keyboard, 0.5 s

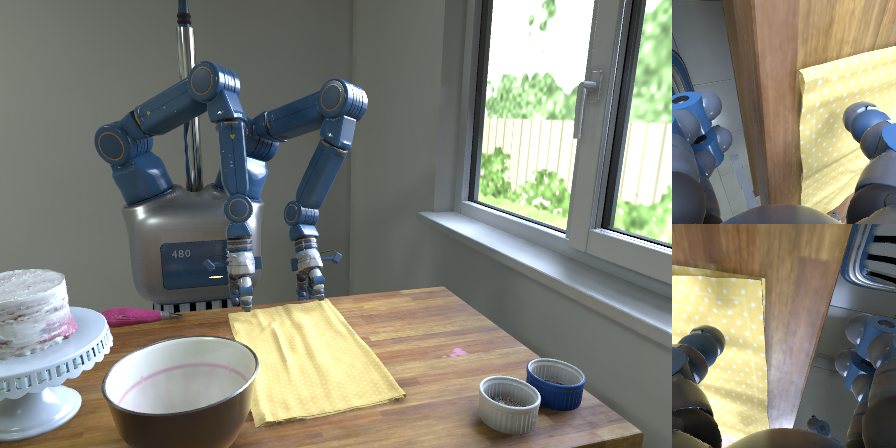R -220 444 1072, 7 97 -23, -31 24 92, 81, tips 0 -53 116, 15 51 117, -15 51 117. L -54 457 1131, 17 87 -47, 28 -50 -82, 82, tips 0 53 116, 15 -51 117, -16 -51 117. Camera 469, 0 23 97, 100 -1 0

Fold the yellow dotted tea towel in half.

R> a2 f3 i2 j1 L> a1 f2 s1
